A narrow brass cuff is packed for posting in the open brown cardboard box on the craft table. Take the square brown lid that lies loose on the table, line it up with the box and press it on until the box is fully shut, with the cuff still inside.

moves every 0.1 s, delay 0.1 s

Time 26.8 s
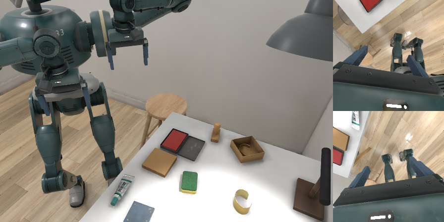C538 R424611397499600499403498474110e353569375 L467601442498600501404498471110e513557502

hold
R500502500 L500502500
R500508500e500508500 L500508500e500508500
R500517500e500517500 L500517500e500517500
R500524500e500523500 L500524500e500523500
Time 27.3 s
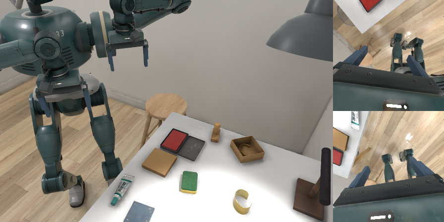C538 R424613397499600498403498474110e353570375 L466604442498600501404498472110e513558502

R500527500e500525499 L500528500e502526499
R500525500e500523499 L500525500e502524499
R500520500e500520500 L500519500e500520500
R500519500e500520500 L500519500e499519500
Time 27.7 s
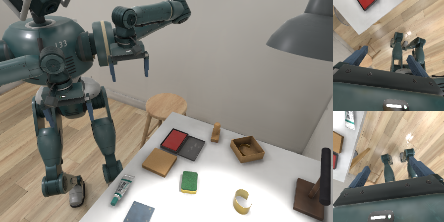C538 R424624397499600499403498474110e353580375 L467614442497600501404498472110e514569502

R500520500e500520500 L500520500e500520500
R500520500e500519500 L500520500e500520500
R500519500e500519500 L500519500e500520500
R500516500e500519500 L500517500e499518501
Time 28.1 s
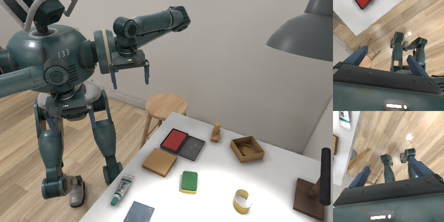C538 R424632397499600499403498474110e353589375 L466623442497600501404498472110e514577502

R500511500e500514501 L500511500e498513501
R500504500
L500500500
hold
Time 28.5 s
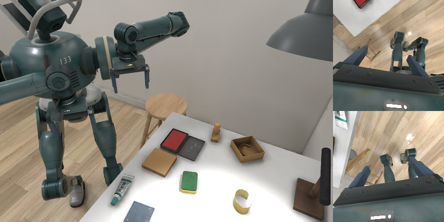C538 R424636397499600498403498474110e353594375 L466626442497600501404498471110e513582502

hold
hold
L501501498500498500500
L502502496500495500500
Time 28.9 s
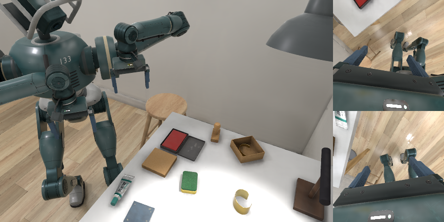C538 R424636397499600499403498474110e353594375 L467626442498600501404498471110e513582502

L504503493499491500500
L505504491498488499500
L506505487498485499500
L506506485498482499500
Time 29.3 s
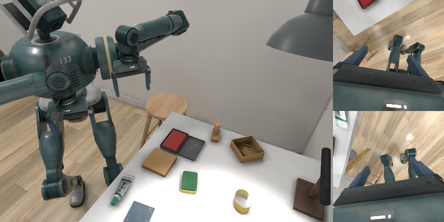C538 R424636397499600498403498474110e353594375 L469628438498600499411498455110e512580501

L507507484498481499500
L508507485498481499500
L508507484498481498500
L508507483498481498500
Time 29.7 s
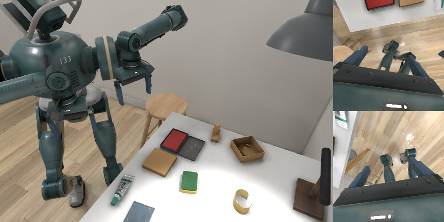C538 R424636397499600498403498474110e353594375 L472630432500600497424498435110e511575500

L507507484498481498500
L507507485498481498500
L508507484498482498500
L509507484499482498500
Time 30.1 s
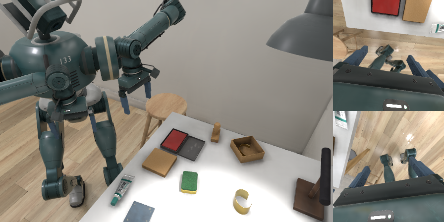C538 R424636397499600498403498474110e353594375 L475633425504600495445498417110e508568495

L509507485499481499500
L508506485499481498500
L507506485499481498500
L506506484499481498500
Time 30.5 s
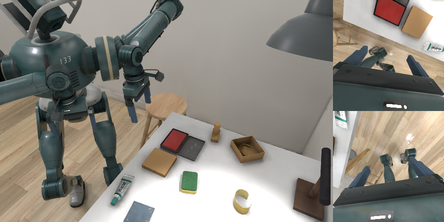C538 R424636397499600498403498474110e353594375 L479637418509600496473498404110e504560486

L507506484499481498500e493491479
L508506484499482497500e498498479
L509507485499482497500e503504479
L509507485500481498500e505506480
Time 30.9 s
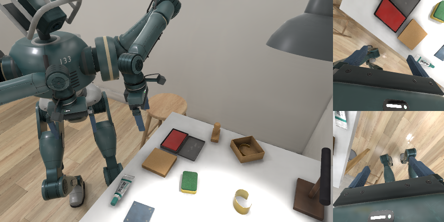C538 R424636397499600498403498474110e353594375 L482639412513599497496498400110e502558479

L509507485500481498500e504506479
L508507485500481498500e503506479
L507507485500482498500e503507479
L507507486500481498500e503509479
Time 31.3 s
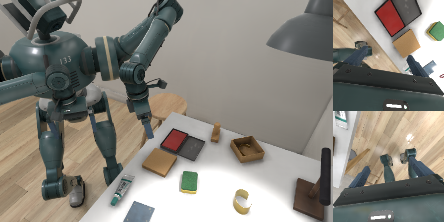C538 R424636397499600498403498474110e353594375 L486642406516599502524498403110e503560471

L507507486501481498500e503509479
L507507485501481498500e503510479
L507507485501482498500e502511480
L507507486501482497500e502512481
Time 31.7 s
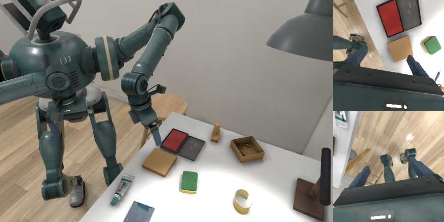C538 R424636397499600498403498474110e353594375 L489645400517598508550498413110e504564462

L507507487501481498500e503512482
L507508487501481498500e503512483
L508508486501481498500e499509482
L507508485501482498500
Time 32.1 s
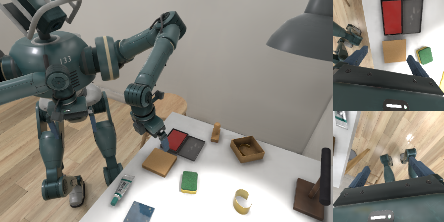C538 R424636397499600498403498474110e353594375 L493648394517597515574498433110e505570452

L505507487501484499500
L504506490501487499500
L503504493501490499500
L502502495501493500500
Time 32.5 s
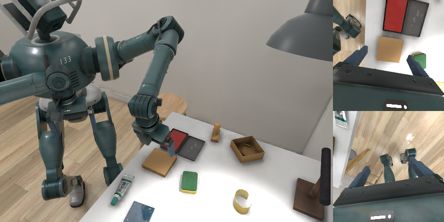C538 R424636397499600498403498474110e353594375 L494650390515597520585497447110e503571447

L501500497500496500500
hold
hold
hold
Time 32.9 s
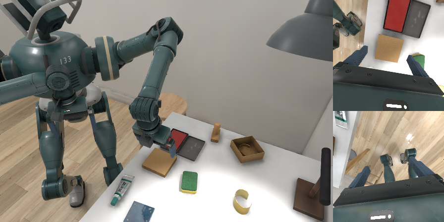C538 R424636397499600499403498474110e353594375 L494651389514597521588498452110e502571445

L501503500
L501505501
L501509501
L501512501
L502516500
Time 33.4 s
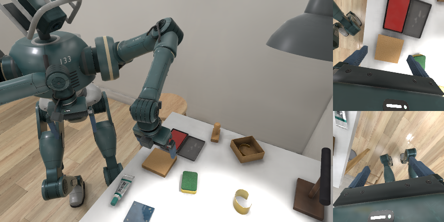C538 R424636397499600499403498474110e353594375 L495653390514597521588498452110e502572444

L503518500
L502519501
L501519501
L501517501
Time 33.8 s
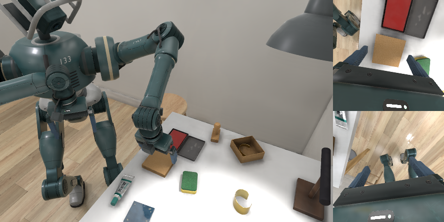C538 R424636397499600499403498474110e353594375 L496661390514597521588498452110e503575442

L502515500
L502510500
L501507500
hold
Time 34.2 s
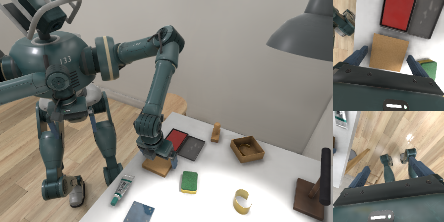C538 R424636397499600499403498474110e353594375 L496666390514597521588498452110e503577441

hold
hold
L499502500500500500494
L499505500
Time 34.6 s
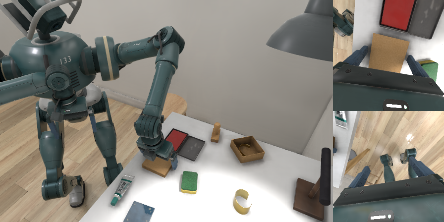C538 R424636397499600499403498474110e353594375 L496667390514597521588497452110e503577441

L499505501
L499504501
hold
L500501501
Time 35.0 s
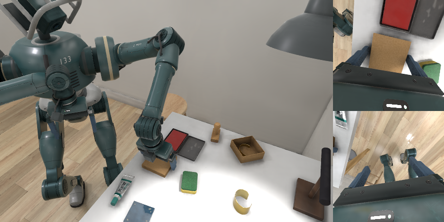C538 R424636397499600499403498474110e353594375 L496669390514597521588497452104e503578440

L500501501500500500495
hold
L501500500500500500495
L501501500500500500495
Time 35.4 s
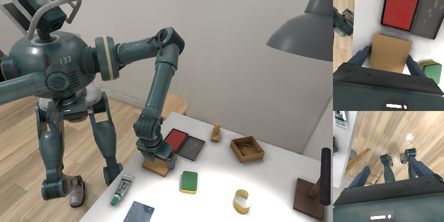C538 R424636397499600499403498474110e353594375 L496669391514597521588498452096e503578440

L501500500500500500495
L500500500500500500495
hold
hold
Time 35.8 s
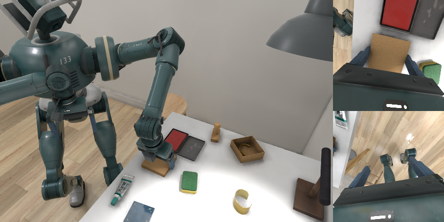C538 R424636397499600499403498474110e353594375 L496669390514597521588498452092e503578440

L500500500500500500495
hold
L500500500500500500504
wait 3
L500498499
L500495499
L500491500
L501489500
L503486500e502498506
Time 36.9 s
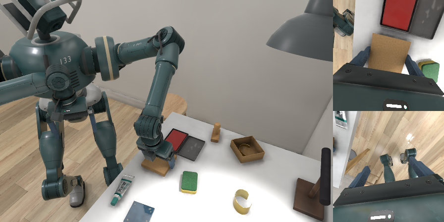C538 R424636397499600499403498474110e353594375 L496667390514597521588498452092e503577441

L505484500
L509481500500501500500
L512479500
L517479500501502500500
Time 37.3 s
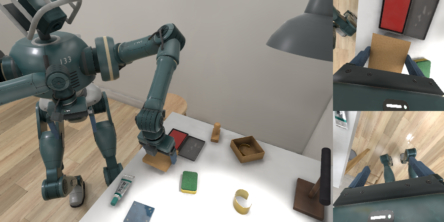C538 R424636397499600499403498474110e353594375 L499659390514597521587498451092e504575445

L520480500501504500500
L523482500500506500500
L525484501500507500500
L527487502500508499500
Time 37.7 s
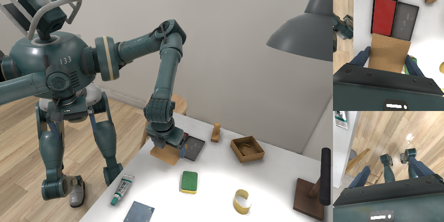C538 R424636397499600499403498474110e353594375 L507651390515597520584498445092e505573449

L527488503500510499500
L528489503500511500500
L530490503500511500500
L530492502500512500500
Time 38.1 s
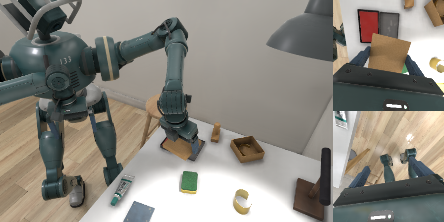C538 R424636397499600499403498474110e353594375 L517646391518597518576498435092e507573452

L530491501500513499500
L528493502500513499500
L527494502500513500500e507507508
L527496502500513500500
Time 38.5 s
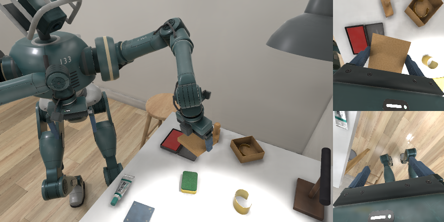C538 R424636397499600499403498474110e353594375 L530643391521597514563498423092e509575455

L528498503500513500500
L529499504500513499500
L530499504500512500500
L529500503500511500500
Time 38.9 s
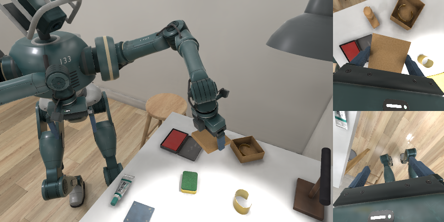C538 R424636397499600499403498474110e353594375 L543642392524597510545498411092e512578458

L528502503500510500500
L528504505500510499500
L528505506500509499500
L528506506500507500500
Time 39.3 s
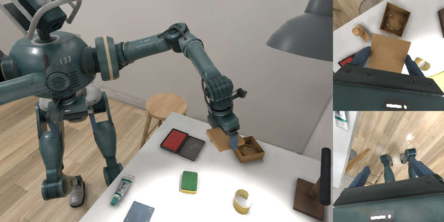C538 R424636397499600499403498474110e353594375 L555643393525597506532498405092e513581459

L527507505500506500500
L526508505500505500500
L525509506
L523510507
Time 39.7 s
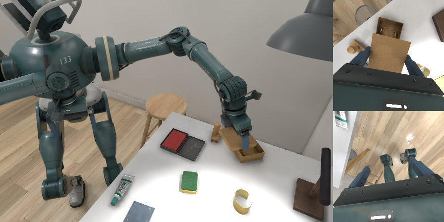C538 R424636397499600499403498474110e353594375 L565645395525597505524498403092e514584458

L520511507500501499500
L516512507
L512513507
L509511507
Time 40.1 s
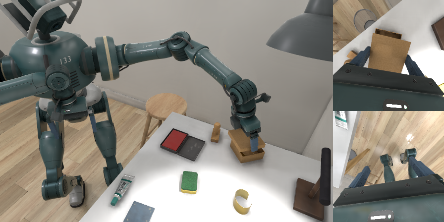C538 R424636397499600499403498474110e353594375 L573650397525597504523498403092e515587456

L507510506
L505507504
L503506502
L501503501
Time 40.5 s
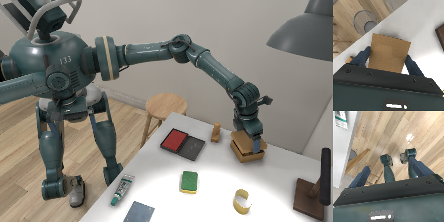C538 R424636397499600499403498474110e353594375 L577654400525597504523498403092e516590456

hold
hold
L500501500
L501502500
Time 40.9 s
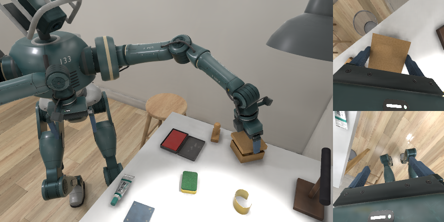C538 R424636397499600499403498474110e353594375 L577655400526597504523498403092e516590457

L502505501499499500500
L502506501
L501506501
L501505501
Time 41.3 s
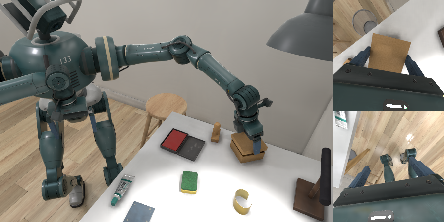C538 R424636397499600499403498474110e353594375 L578657400525597504524497403092e516591457

L501505501500500501500
L501505501
L500503500
hold
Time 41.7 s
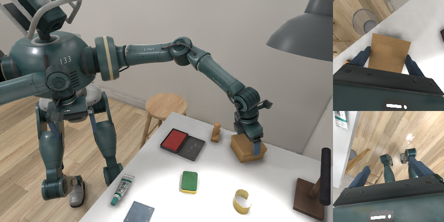C538 R424636397499600499403498474110e353594375 L578659401525597504524497403092e516592456

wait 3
L500501499
hold
L499500499500500499500
hold
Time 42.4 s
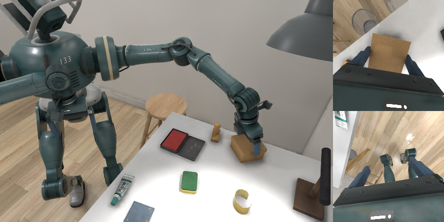C538 R424636397499600499403498474110e353594375 L578659400525597503524497403092e516592456

L500500500
hold
L500501500
L500501499
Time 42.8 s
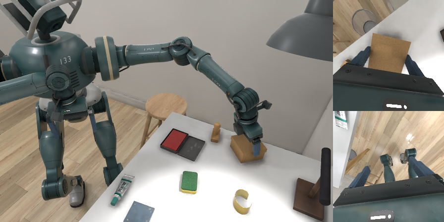C538 R424636397499600499403498474110e353594375 L578659400525597503524497403092e516592456

L500502500
L500503499
L500503500
L500503500
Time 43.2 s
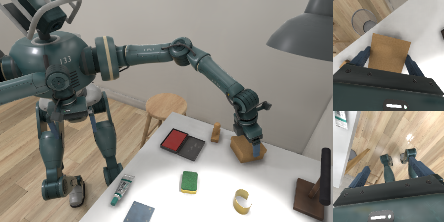C538 R424636397499600499403498474110e353594375 L578660400525597503524497403092e516592456

hold
hold
hold
L500501500
L500502500
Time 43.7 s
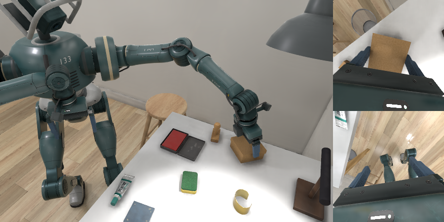C538 R424636397499600499403498474110e353594375 L578661400525597503524497403092e516592456

L500503500
L499503499
L500504500
L500504500
